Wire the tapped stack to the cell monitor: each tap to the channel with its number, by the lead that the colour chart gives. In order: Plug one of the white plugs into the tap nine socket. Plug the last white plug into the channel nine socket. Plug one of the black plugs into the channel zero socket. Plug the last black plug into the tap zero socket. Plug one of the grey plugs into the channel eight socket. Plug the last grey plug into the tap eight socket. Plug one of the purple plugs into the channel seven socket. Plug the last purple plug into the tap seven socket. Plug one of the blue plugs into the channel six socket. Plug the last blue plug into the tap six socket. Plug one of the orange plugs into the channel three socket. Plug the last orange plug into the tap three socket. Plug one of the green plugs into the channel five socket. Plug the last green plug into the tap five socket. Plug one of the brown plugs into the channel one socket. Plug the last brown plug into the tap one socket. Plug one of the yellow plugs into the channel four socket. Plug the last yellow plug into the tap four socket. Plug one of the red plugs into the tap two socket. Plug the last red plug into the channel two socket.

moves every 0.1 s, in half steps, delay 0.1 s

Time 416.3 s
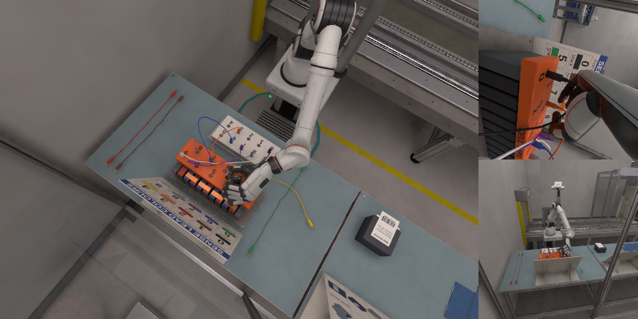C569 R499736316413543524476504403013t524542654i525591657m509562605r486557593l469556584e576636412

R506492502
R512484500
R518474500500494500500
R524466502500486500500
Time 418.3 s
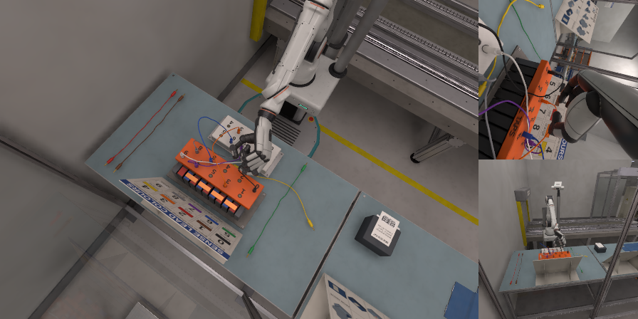C569 R509725332422548460547502412013t524542654i525591657m509562605r486557594l470555584e582622454

R498502530500482496500
R498502534500480496500
R495502542500476496500
R493504550500470496500
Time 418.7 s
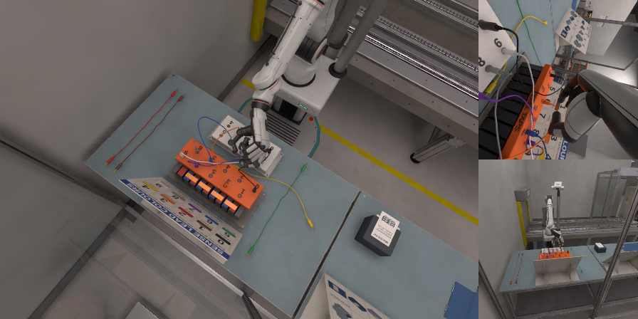C569 R509725338429549450558501419013t524542654i525591657m509562605r486557594l470555584e583622456

R491508560500466496500
R491512568500462496500
R491514576500460496500
R487516580500460494500
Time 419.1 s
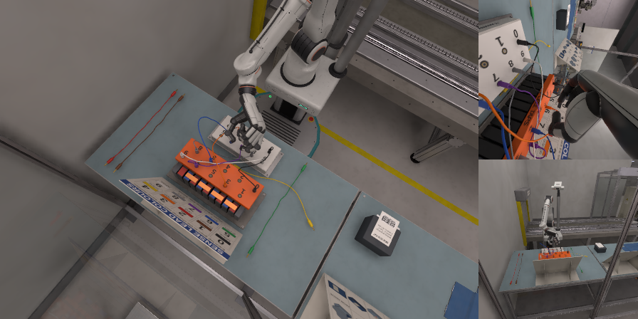C569 R509727351446550432578499438013t524542654i525591657m509562605r486557594l470555584e581622456

R485518584502458494500
R485524586502458496500
R485532576500462496500
R485538560500468496500
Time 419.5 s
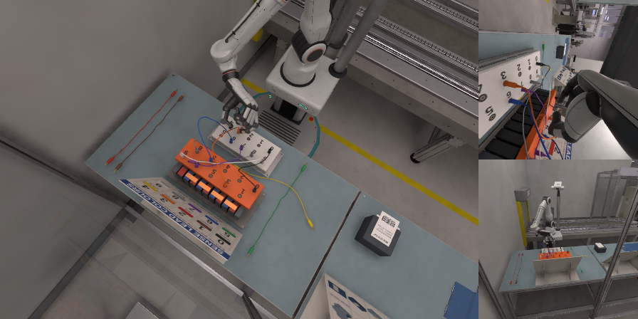C569 R509732369471551419594497465013t524542654i525591657m509562605r486557594l470555584e568624453

R488536526502482498500
R494528500
R500514490
R500502496500500502500
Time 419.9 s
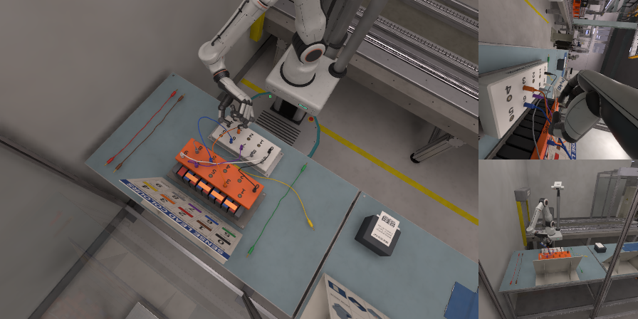C569 R507739373482552416597495476013t524542654i525591657m509562605r486557594l470555584e554628451

hold
hold
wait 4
R502500498
hold
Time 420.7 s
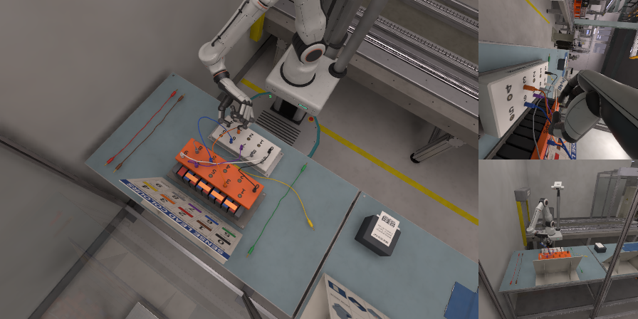C569 R507739373482552416597496476013t524542654i525591657m509562605r486557594l470555584e554628451

hold
hold
R500502502
R500508502
R502520504
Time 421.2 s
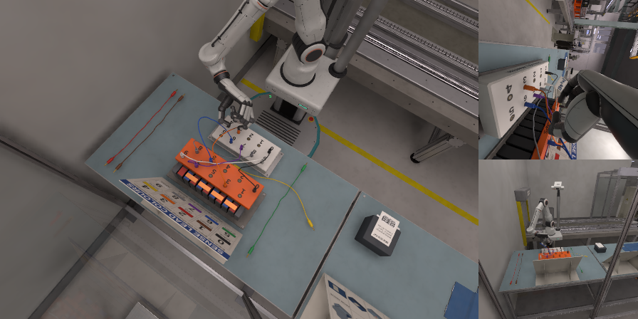C569 R507740373482551416597496476013t524542654i525591657m509562605r486557594l470555584e554628451

R502528506
R502536506
R502540504
R502542498
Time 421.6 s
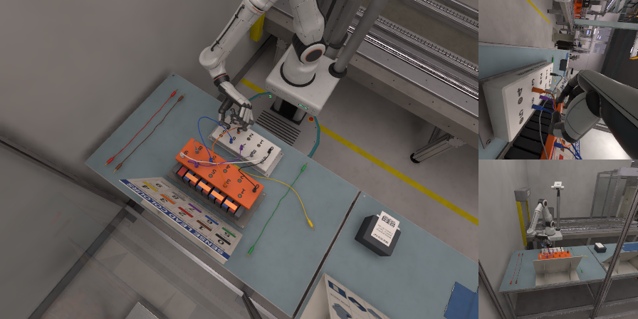C569 R507747374482551416597496476013t524542654i525591657m509562605r486557594l470555584e549630450

R500538492
R498528484
R494518478
R496510478
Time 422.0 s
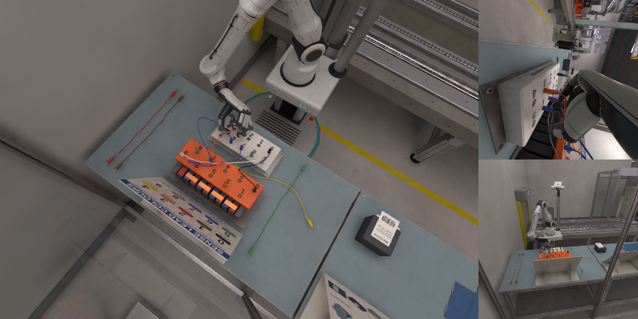C569 R507754371482551416597495476013t524542654i525591657m509562605r486557594l470555584e543634447

R498504482500502500500
R498500486
R498500488
hold
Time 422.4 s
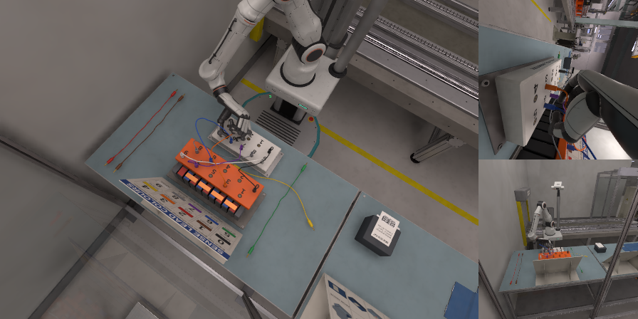C569 R506756367481551416597495475013t524542654i525591657m509562605r486557594l470555584e541635445

R500498498m499500501
hold
hold
hold
hold
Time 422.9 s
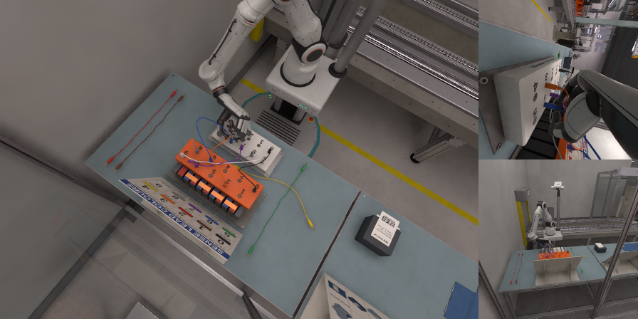C569 R506756367481551416597496475013t524542654i525591657m508562606r486557594l470555584e541635445

Rt500503501i500496500
Rt500504501i500495500
Rt500504500i500495500
Rt500503500i500494500
Rt500502500i501494500
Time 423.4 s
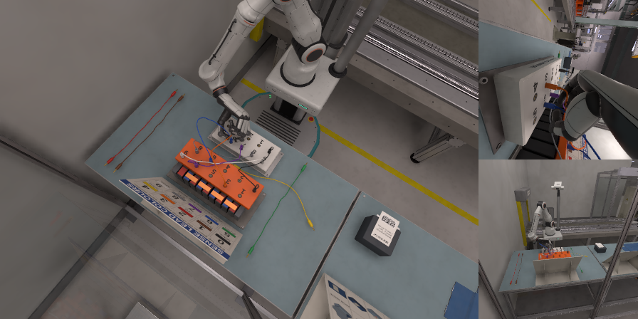C569 R506756367481551416597496475007t524546655i525588657m508561605r486557594l470555584e541635445

Rt500502500i501494499
Rt500503500i501494499
Rt500504500i500494500
Rt500504500i500495500
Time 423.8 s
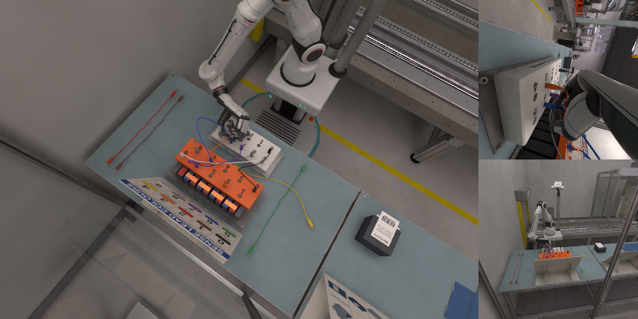C569 R506756367481551416597496475001t524549655i526581657m508561605r486557594l470555584e541635445

Rt500504500i500494500
Rt500500499i501494499
Ri501494499
Rt501505498i501495497m500500499
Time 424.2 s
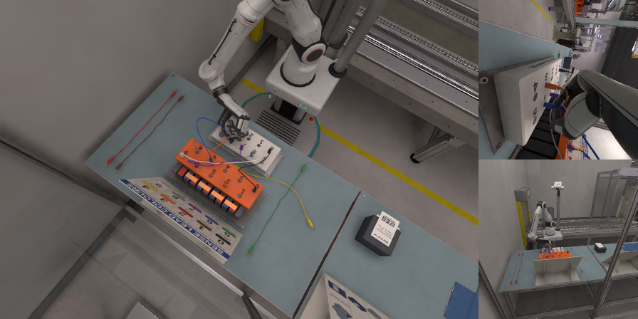C569 R506756367481551416597496475000t524551655i527575658m508561605r486557594l470555584e541635445

Rt502513495i502490493m501500496r500500496l500501497
Rt502519491i503484489m501500495l501501496
Rt502518491i503483489m500500495r500500496
Rm500500495r500500496l501501497
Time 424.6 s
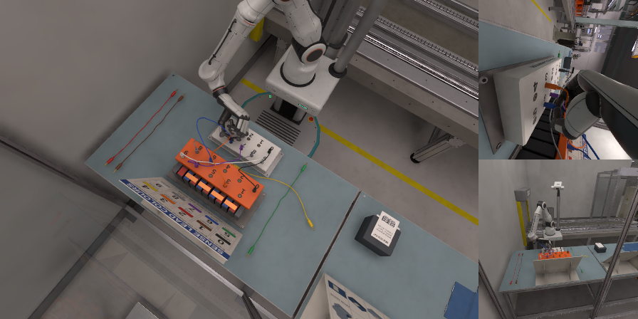C569 R505756366481551416597495475000t524554654i527574657m509562601r486557590l470556581e541635445

Rm500500496r500500496l501501497
R502502502m500500496r500501496l500501497
R502506502m500500496r500501496l500501497
R502510502m500500496r500501496l500501497
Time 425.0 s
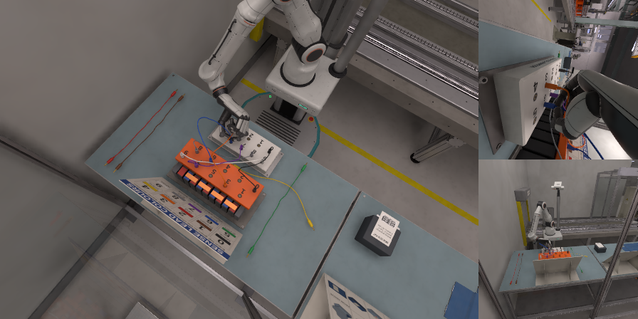C569 R506756366481551416597495476000t524554654i528574657m509562595r486558586l470558577e541635445

R502512502t503517492m500500496r499501496l500501497
R502514502
R502518502m500501497r499502498l500501498
hold
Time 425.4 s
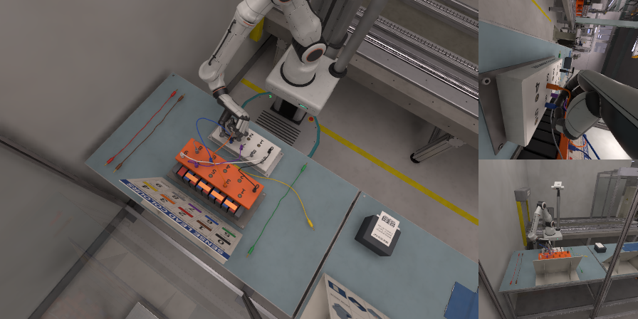C569 R506757367481551416597496476000t522554653i528575657m509562591r486558581l469559574e540636444

Rm500502498r500502498
hold
hold
hold
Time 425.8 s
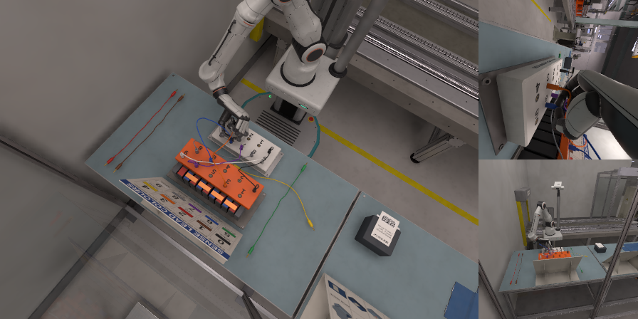C569 R506757367481552416597496475000t522554653i528575656m509564589r486560580l469560572e540636444

hold
R502506502t505514493i502486491m500500502r500500501
R502500502t504504497i500498496m500498507r500499502l500500503
R502498502t503492501i498511499m500501510r500498507l502496507
Rt502488503i498515501m500499512r500497512l501496511
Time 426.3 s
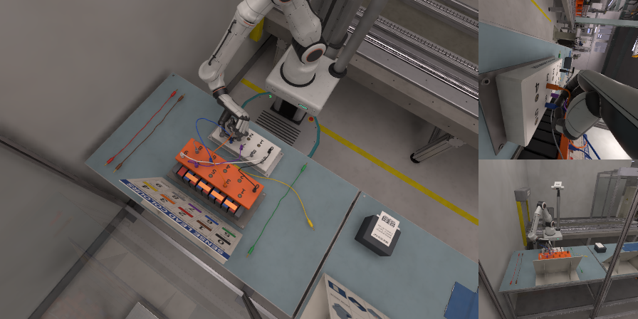C569 R505756367481552417597495475000t523553653i527578655m509563595r486559583l469558576e541636444

Rt501487503i497515501
Rt500494500i499507501m500498506r500499506
Rt500499499i500501500m500500503
hold
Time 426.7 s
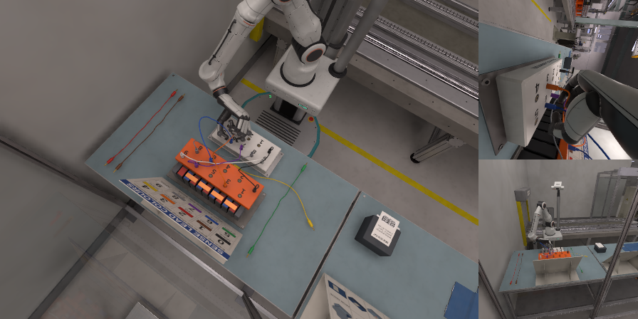C569 R506756367481551416597495475014t524541655i525592656m509562605r486557593l470556584e541635445

Rt500501500
hold
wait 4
R506498510
R512494516
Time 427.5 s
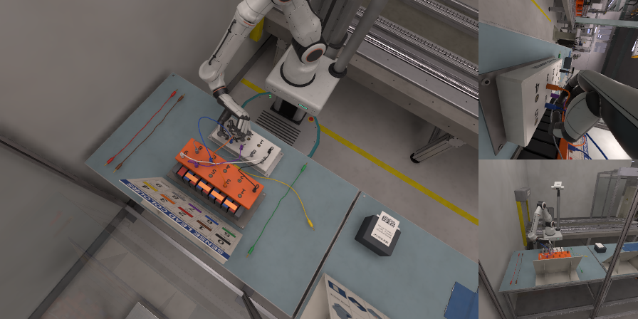C569 R506756367481551416597495475013t524542655i525591656m509562605r486557593l470556584e541635445

R516488520
R516484522
R516468524
R520450522502500500500
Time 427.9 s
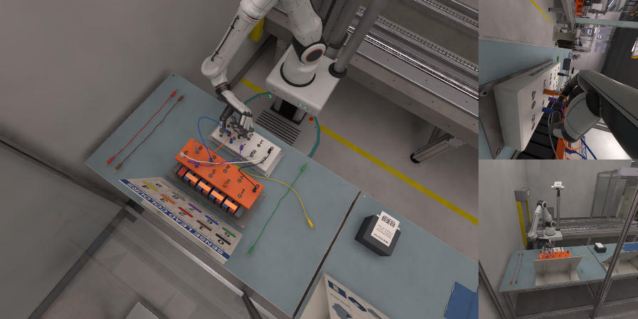C569 R509754371481551416597496475013t524542655i525591656m509562605r486557593l470556584e546632448

R532436508512500496500
R546432493522502490500
R560450471532506486500
R569478457540506483500
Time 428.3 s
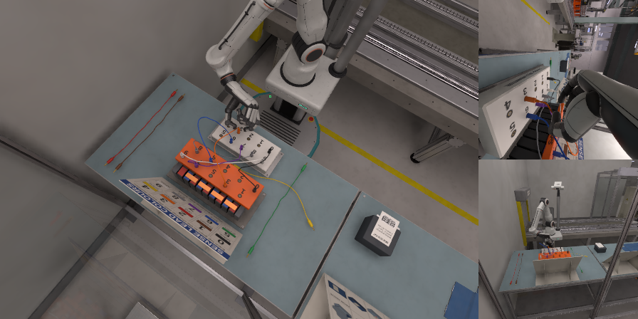C569 R515742373482559421596495474013t524542655i525591656m509562605r486557593l470556584e560626451

R571496451544506481500
R567502453542506481500
R563504453540506483500
R561506453538506483500
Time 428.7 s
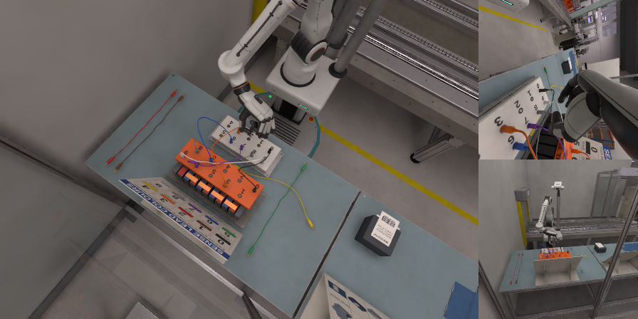C569 R530741364487583445594492466013t524542655i525591656m509562605r486557593l470556584e573623451

R561508455538506483500
R561510453538506481500
R559512453536506480500
R561514453538506483500
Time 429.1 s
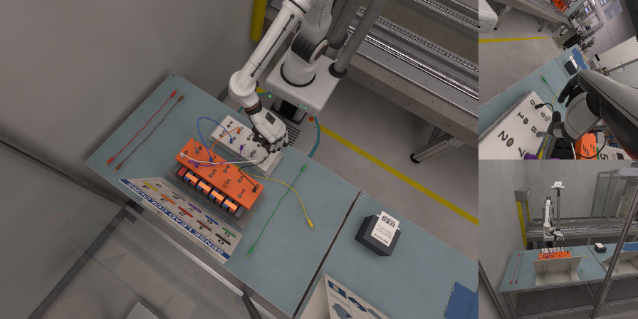C569 R544744355497596473591492458013t524542655i525591656m509562605r486557593l470556584e571625444

R563516451538506483500
R563518449540506481500
R563522451540508481500
R565524449542508481500
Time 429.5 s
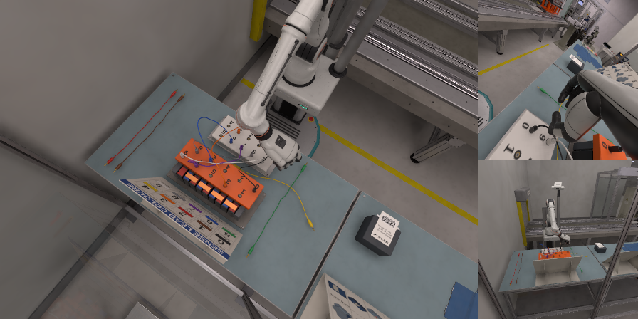C569 R558747346509599504587494452013t524542655i525591656m509562605r486557593l470556584e566630429

R567528449542508481500
R567534451540508481500
R558540465534508482500
R546544477526506486500
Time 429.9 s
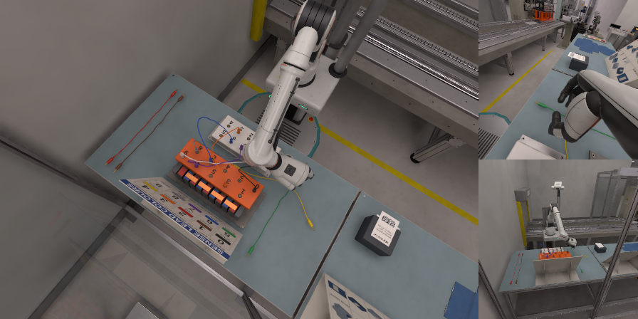C569 R575754335525589537584499445013t524542655i525591656m509562605r486557593l470556584e562646404

R528538492514504492500
R512526502
R502512504
hold
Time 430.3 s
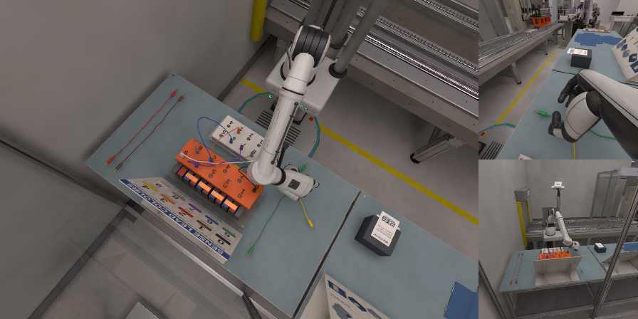C569 R581761333530583546583501444013t524542655i525591656m509562605r486557593l470556584e562651398

hold
hold
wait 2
R500498504
hold
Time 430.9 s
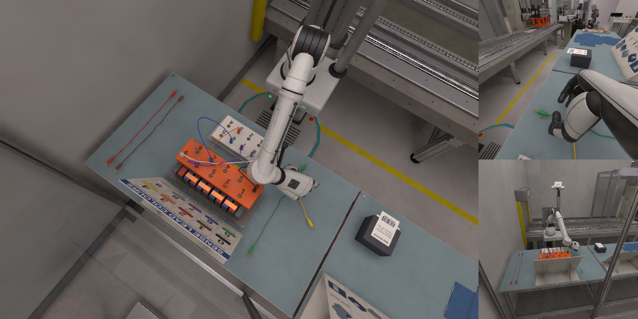C569 R581761333530584545582500443013t524542655i525591656m509562605r486557593l470556584e561651398

R498498504
hold
hold
R504502508
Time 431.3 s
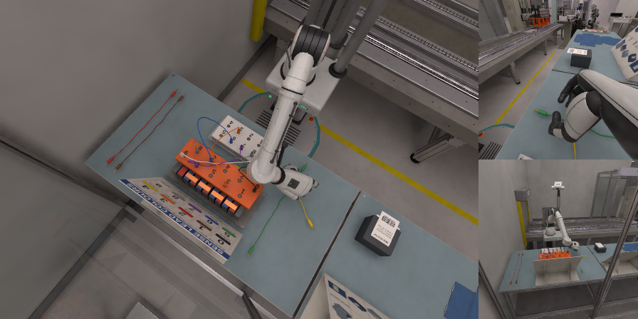C569 R580761333530584545582500443013t524542655i525591656m509562605r486557593l470556584e561650399

R508504514
R516510524
R522518534
R525528540500502500500
